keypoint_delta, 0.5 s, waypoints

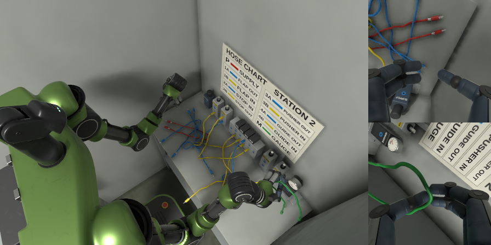R 279 886 268, 76 43 49, -10 -67 74, 0, tips 0 -8 130, 12 8 131, -12 7 131. L -171 1094 818, 0 100 0, -74 0 67, 24, tips 0 21 129, 12 -20 131, -12 -20 131. Base. Camera 1277, -8 85 52, 100 10 0

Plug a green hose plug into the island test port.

R445508515466557470458574478t500508495i500495498m500494497 L500500500503500497496500503t500500500i500500500m500500500
